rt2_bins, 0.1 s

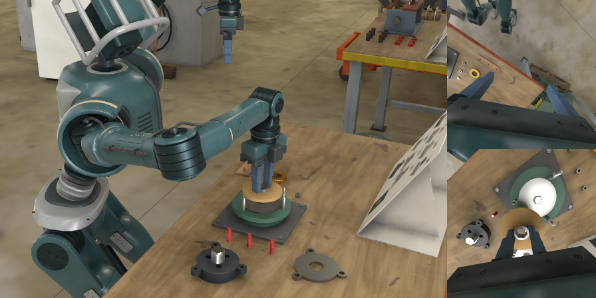R 427 -192 134, 0 0 -100, 67 74 0, 29. L 325 328 295, 0 0 -100, 0 100 0, 110. Base. Camera 371 -1418 822, -3 90 -44, 100 4 2

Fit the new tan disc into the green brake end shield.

0 129 142 128 128 129 133 254 128 128 128 128 128 128 0 128 128 128
